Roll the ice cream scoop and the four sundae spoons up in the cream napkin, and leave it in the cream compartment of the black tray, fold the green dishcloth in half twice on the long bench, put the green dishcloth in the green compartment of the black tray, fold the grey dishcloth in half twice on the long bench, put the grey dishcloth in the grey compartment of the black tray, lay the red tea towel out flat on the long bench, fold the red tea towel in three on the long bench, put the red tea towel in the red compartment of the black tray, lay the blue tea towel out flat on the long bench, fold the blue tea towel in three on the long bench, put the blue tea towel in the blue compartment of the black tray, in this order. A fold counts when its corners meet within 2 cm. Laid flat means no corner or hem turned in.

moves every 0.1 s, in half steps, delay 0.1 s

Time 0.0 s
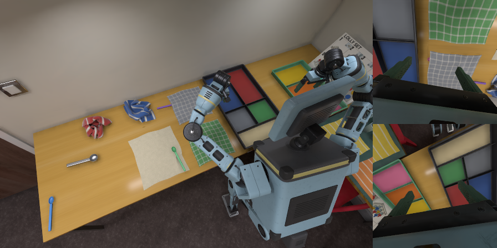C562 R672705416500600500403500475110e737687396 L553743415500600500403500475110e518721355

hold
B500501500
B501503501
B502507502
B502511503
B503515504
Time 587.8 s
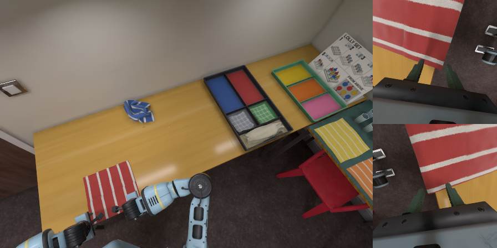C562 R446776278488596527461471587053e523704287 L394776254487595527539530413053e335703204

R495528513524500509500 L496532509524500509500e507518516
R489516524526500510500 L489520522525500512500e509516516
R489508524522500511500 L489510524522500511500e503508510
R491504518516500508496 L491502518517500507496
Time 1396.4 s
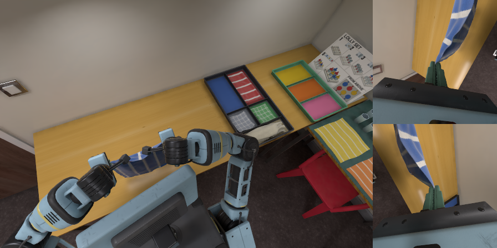C562 R486681326478584549465446577001e562674319 L433681302478584550534554423002e388673240

hold
hold
hold
hold
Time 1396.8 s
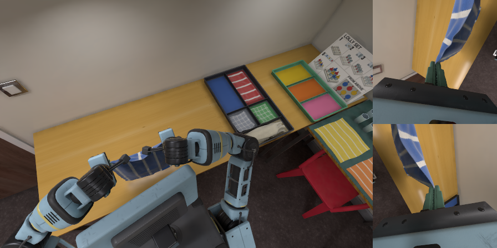C562 R486681326478584549465446577001e562674319 L433681302478584550534554423002e388673239

hold
hold
hold
hold
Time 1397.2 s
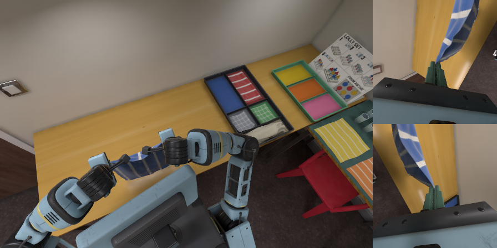C562 R486681326478584549465446577001e562674319 L433681302478584550534554423002e388673239

hold
hold
hold
hold
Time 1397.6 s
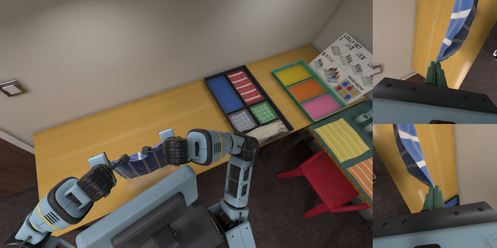C562 R486681326478584549465446577001e562674319 L433681302478584550534554423002e388673239

R499504502 L499506504
R498510506 L497512507
R496516511 L494516515
R496518516501502503500 L493518519
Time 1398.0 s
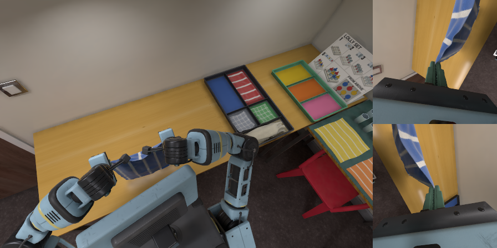C562 R486683327478584549465446577001e562674319 L433683303478584550534554423002e387674240

R494516521 L493518523
R491514524500500500500 L493516523
R488514525 L491514524498498499500
R488514525498500499500 L491512524
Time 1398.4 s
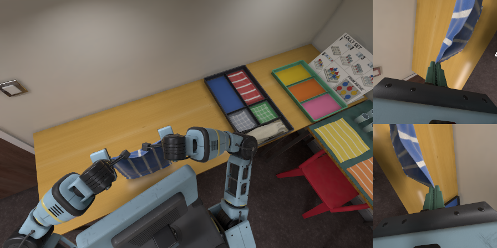C562 R484686332478584550466446577001e562677321 L431687308478584549534554423002e387676242

R492510521498500499500 L493510519
R495504513 L493508512
hold
R499500502
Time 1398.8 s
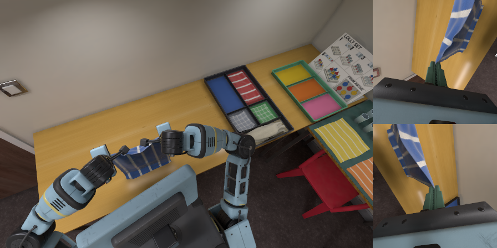C562 R483688336478585549466447577001e561679322 L429689312478585548535553423002e387678244

R500500500
hold
hold
hold
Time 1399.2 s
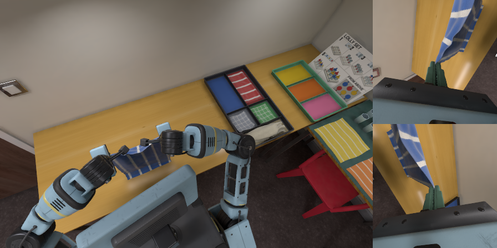C562 R483688336478585549466447577001e561679322 L429689312478585549535553423002e387678244

hold
R501500498
hold
hold
